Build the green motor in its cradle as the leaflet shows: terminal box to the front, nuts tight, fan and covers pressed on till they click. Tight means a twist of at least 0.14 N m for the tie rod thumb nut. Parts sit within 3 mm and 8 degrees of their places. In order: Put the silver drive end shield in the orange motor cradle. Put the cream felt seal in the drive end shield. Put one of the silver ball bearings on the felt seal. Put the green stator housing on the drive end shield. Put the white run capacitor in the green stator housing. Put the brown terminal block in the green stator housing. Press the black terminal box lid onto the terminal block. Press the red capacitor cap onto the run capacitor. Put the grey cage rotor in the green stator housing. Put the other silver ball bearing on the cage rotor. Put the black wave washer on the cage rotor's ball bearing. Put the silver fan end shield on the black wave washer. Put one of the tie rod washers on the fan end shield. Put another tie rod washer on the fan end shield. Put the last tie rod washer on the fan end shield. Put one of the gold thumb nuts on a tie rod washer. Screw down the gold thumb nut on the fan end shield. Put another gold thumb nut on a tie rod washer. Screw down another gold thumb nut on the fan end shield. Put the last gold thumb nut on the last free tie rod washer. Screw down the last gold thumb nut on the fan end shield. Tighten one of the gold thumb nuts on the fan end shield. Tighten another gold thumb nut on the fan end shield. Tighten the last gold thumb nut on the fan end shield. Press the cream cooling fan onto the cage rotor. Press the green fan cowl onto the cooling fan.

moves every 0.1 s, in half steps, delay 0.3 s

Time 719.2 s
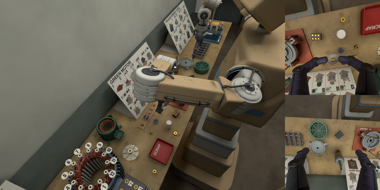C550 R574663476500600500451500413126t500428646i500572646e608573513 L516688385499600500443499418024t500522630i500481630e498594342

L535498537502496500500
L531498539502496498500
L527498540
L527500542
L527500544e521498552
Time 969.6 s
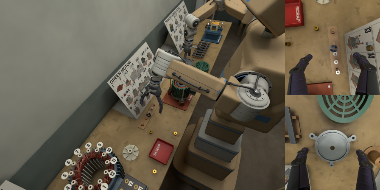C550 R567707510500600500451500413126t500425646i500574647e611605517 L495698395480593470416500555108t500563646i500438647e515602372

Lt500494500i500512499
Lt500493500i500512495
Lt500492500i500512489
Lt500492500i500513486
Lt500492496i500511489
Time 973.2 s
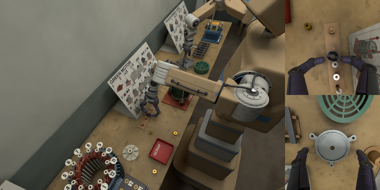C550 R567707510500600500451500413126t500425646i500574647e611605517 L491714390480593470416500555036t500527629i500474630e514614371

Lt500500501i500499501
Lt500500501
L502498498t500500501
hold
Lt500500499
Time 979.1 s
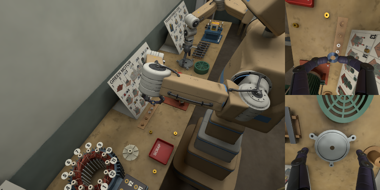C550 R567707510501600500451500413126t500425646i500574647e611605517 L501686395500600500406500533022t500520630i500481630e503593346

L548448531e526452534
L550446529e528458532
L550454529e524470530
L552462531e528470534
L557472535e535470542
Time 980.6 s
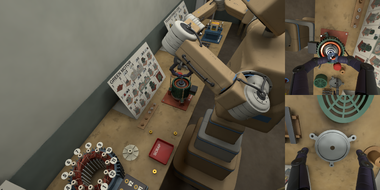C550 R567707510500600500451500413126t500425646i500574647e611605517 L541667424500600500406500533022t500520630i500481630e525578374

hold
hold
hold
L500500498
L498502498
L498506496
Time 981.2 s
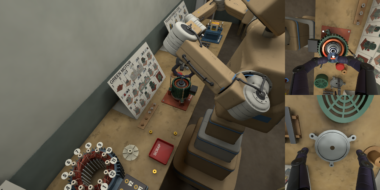C550 R567707510500600500451500413126t500425646i500574647e611605517 L543670425500600501406500533022t500520630i500481630e527581377

L500510496
L502514496
L502514498
L502516498
L502518496
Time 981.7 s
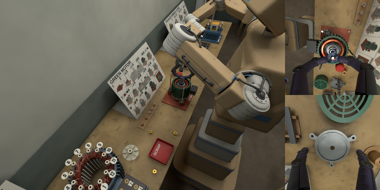C550 R567707510500600500451500413126t500425646i500574647e611605517 L543673425500600501406500533022t500520630i500481630e526582377

L502516496
L500514496
L500512496
L500508496i500504499
hold
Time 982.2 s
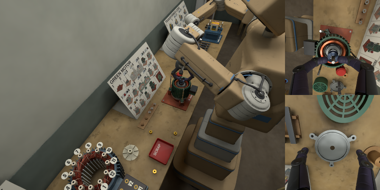C550 R567707510500600500451500413126t500425646i500574647e611605517 L543677425500600500405500533022t500520630i500481630e526585378

L502500498
L502498498
hold
hold
hold
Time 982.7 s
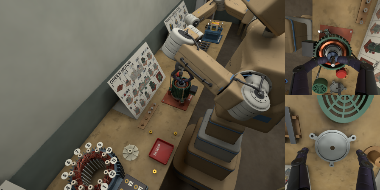C550 R567707510500600500451500413126t500425646i500574647e611605517 L543679425500600501406500533022t500520630i500481631e525586378

L500500496
L500504496
L502506496
L502504498
L502502496
L502502496
hold
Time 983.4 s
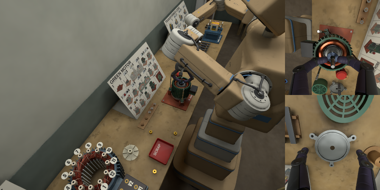C550 R567707510500600500451500413126t500425646i500574647e611605517 L543681425500600501405500533022t500520630i500481631e525587379

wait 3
Lt500498499i500503499
Lt500499500i500501500
Lt500502500i500498500
Lt500505500i500495500
Lt500508500i500492500
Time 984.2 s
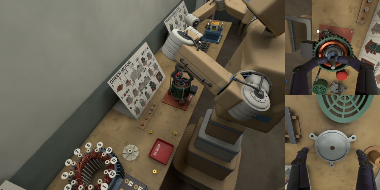C550 R567707510500600500451500413126t500425646i500574647e611605517 L543681425500600501406500533022t500520630i500481631e525588379

Lt500506500i500494500
Lt500502500
Li500499499
hold
hold
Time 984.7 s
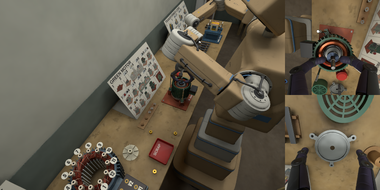C550 R567707510500600500451500413126t500425646i500574647e611605517 L543681425500600501406500533036t500527630i500475631e525588379

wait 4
Rt500502500i500497500 L502480496
Rt500506502i500491503 L502460496
Rt500501500i500498500 L498442492
Rt500503501i500495502 L490438486502500500500
R502500496t500505501i500492502 L476454466508500498500e469466448
R502504496 L461476447514500494500
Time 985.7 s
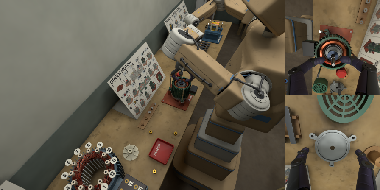C550 R567707510500600500451500413124t500429647i500569648e611605517 L543676425500600501406500533036t500527630i500474630e525583377

R500508496t500499498i500503497 L451490433516500494500
R500512496t500498499i500504498 L447494429518500494500
R502514496t500496498i500508497 L449496429518500494500
R504514496t500498499i500504498 L451496431516500494500
R502512496t500499499 L451496431516500494500
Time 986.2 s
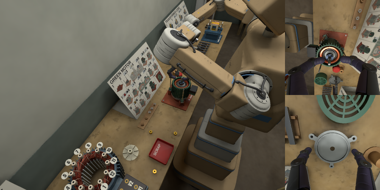C550 R567709510501600500451500413116t500432647i500565649e610606517 L534668414503599511406499533036t500527630i500474630e512579356

R502510496 L449496431516500494500
R500506496 L451498435516500494500e486522388
R500502498 L459498445514500496500
L469496460510500496500
L482496472506500498500
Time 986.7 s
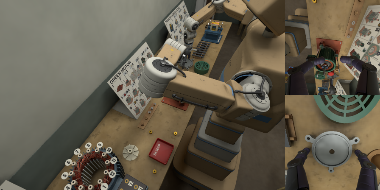C550 R568712509501600500451500413124t500430646i500570646e610608517 L522667399508596525405499532036t500527630i500474630e504584331

R502498498 L492496486
L498498494500500500500
hold
L502498500
hold
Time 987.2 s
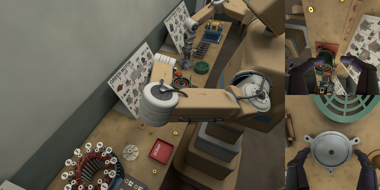C550 R567713509501600500451500413124t500430646i500570646e609609516 L515667390511594533405499533036t500527630i500474630e504587314

R502498500
R502498502
R502498504
hold
R504498500
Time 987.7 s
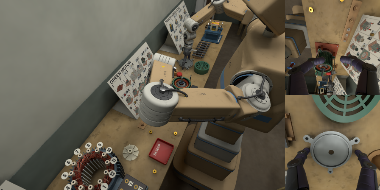C550 R567713509501600500451500413124t500430646i500570646e609609516 L515667390511594533405500533036t500527630i500474630e504587314

hold
hold
hold
Rt500506500i500494500
hold
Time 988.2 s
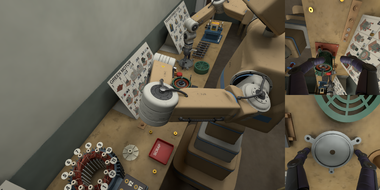C550 R568713510501600500451500413123t500430646i500570646e610609517 L515667390511594533405500533036t500527630i500474630e504587314

Rt500505500i500494500
Rt500502500i500495500
Rt500502500i500494500
Rt500502500i500499500
Rt500503501i500493501
Rt500511502i500480502
Rt500520503i500467501
Rt500522502i500466500
Rt500524501i500465499
hold
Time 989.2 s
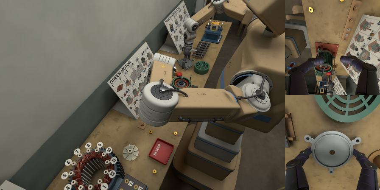C550 R568713510501600500451500413108t500437646i500561646e609609517 L515667390511594533405500533036t500527630i500474630e504587314

hold
R502498500
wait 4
R502494500
R500490502
R500484500
R502480498
R502472498
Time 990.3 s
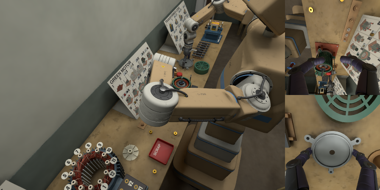C550 R568713510501600500451500413105t500438646i500560647e610609517 L515667390511594533405500533036t500527630i500474630e504587314

R502466498
R502466498
R502472496
R502482496
hold
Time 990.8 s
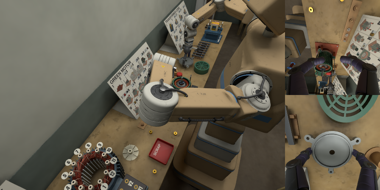C550 R568708510500600500451500413105t500438646i500560647e611605517 L515667390511594533405500533036t500527630i500474630e504587314

hold
hold
R498484490
R496468480
R492448468
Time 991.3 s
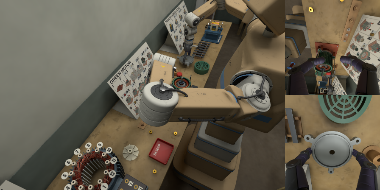C550 R568705510501600500451500413105t500438646i500560647e612604517 L515667390511594533405500533036t500527630i500474630e504587314

R491436462500498500500
R489428460
R491430462500498498500
R489434456
R487440452e476462478
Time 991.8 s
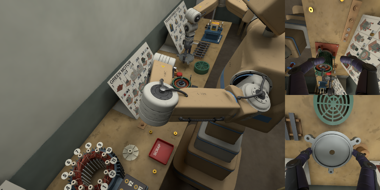C550 R565693502500600500452500412105t500438646i500559647e611598516 L515667390511594533405500533036t500527630i500474630e504587314

R485446444e472464474
R485454436e468462470
R485456430e463458465
R487458430e465462462
R487460432e468472466 L502498498
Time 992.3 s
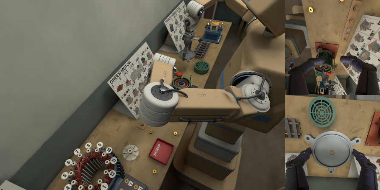C550 R561679490501600500453500412105t500438646i500559647e606588511 L515667390511594533405500533036t500527630i500474630e504588314

R487460434e469474464
R485456434e471462456
R487458434e473462452
R485464430e469470454
R485476426e463484453
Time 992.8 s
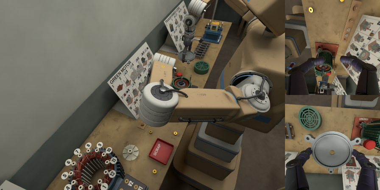C550 R557669472501600500453501412105t500438646i500559647e598578501 L514667390511594533405500533036t500527630i500474630e504588314

R481486424e459494449
R479494420e457500445
R479498422e457502445
R481496422e461504441
R481496422e465504440
